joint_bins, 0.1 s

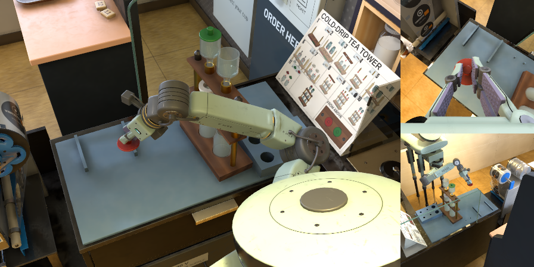R joints 59 99 -53 116 -86 87 35, 714 57 261, 54 28 -80, 46 -89 0, 17. Torso joints 621. Base. Camera -32 303 1111, 57 -35 -74, -53 -85 0

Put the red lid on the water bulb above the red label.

130 133 135 117 135 134 121 21 128 128 128 128
